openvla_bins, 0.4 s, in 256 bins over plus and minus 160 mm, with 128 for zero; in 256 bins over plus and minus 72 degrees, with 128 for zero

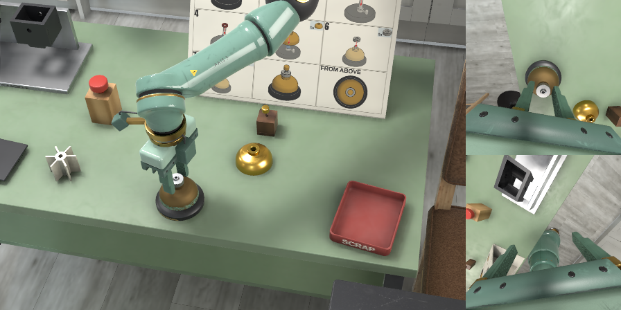R -331 -450 1561, 6 66 75, -52 -62 58, 110. L -104 43 1362, 6 65 75, 50 -67 55, 36. Base. Camera 1114, -6 -66 -75

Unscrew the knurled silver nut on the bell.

128 128 128 128 128 128 255 129 127 127 133 183 191 82 128 128 128
